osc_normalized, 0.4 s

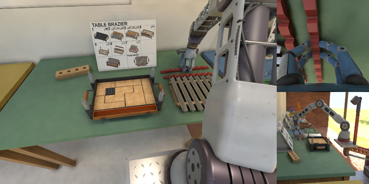R 914 -237 15, 0 0 -100, 100 0 0, 18, tips 18 -37 146, 18 -3 141, -18 -3 142, -18 -36 146. Base. Camera 308 179 503, 65 -9 -76, -14 -99 0

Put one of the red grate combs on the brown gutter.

[0.000, 0.000, 0.000, 0.000, 0.000, 0.000, 0.66, 0.000, -0.034, 0.001, 0.000, 0.034, 0.010, 0.000, 0.037, 0.006, 0.000, -0.040, 0.004, 0.000, 0.000, 0.000]
